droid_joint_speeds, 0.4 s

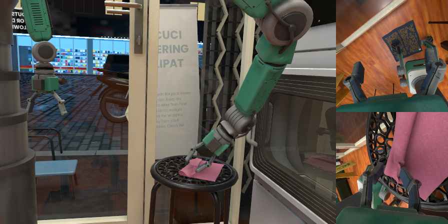R joints 58 50 65 67 -21 -34 -28, 455 -363 495, 11 63 -77, -14 -75 -64, 38. L joints 110 -9 10 102 -36 -10 48, 441 172 630, 0 0 -100, 0 -100 0, 116. Torso joints 230. Base. Camera -419 -417 811, 97 17 -16, 18 -98 4

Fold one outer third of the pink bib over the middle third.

[0.17, -0.03, -0.23, 0.12, -0.14, 0.17, 0.24, 0.74, 0.00, 0.00, 0.00, 0.00, 0.00, 0.00, 0.00, 0.00, 0.000, 0.000, 0.000, 0.000]
